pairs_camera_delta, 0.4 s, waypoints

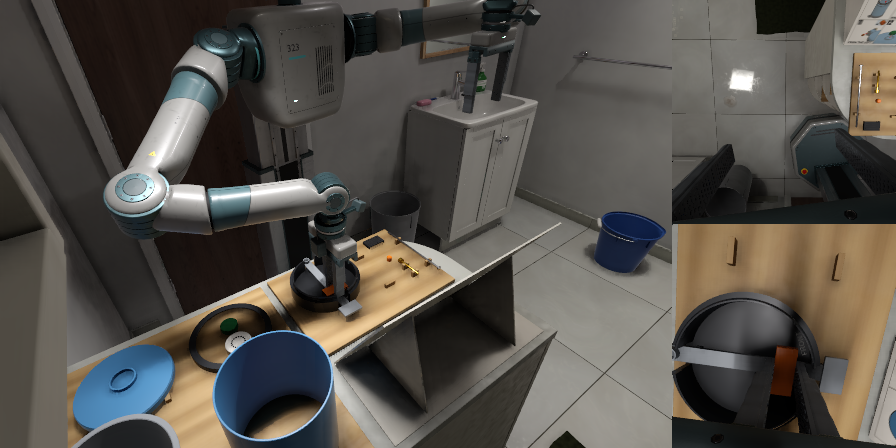R -2 153 866, 5 83 56, 55 45 -71, 25. L 382 -318 934, 5 83 56, -75 40 -53, 128. Base. Camera 655, -5 -83 -56

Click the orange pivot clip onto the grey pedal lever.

R: position x=-2 y=+4 z=+1 grip=-24 | L: position x=+0 y=+0 z=-1 | base forward=+0 left=+0 turn_left=+0.0
